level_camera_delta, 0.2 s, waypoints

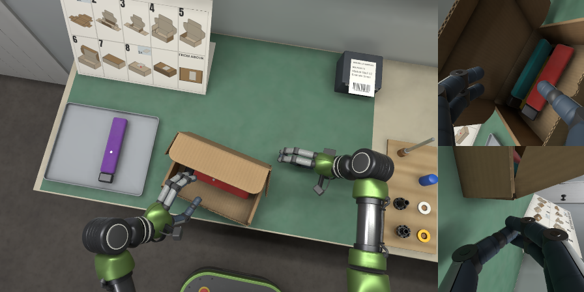R 189 917 212, -89 35 28, -34 -94 11, 0, tips 0 0 143, 12 2 146, -12 4 145. L -60 834 107, 66 33 67, 20 79 -58, 66, tips 0 42 145, 12 -41 147, -12 -41 147. Base. Camera 1760, 1 97 26, 100 -1 0

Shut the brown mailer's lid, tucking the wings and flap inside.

R512479482499507499500t500508496i500492496m500493497 L465490514520511505501t500500500i500500500m500500500 B500500500
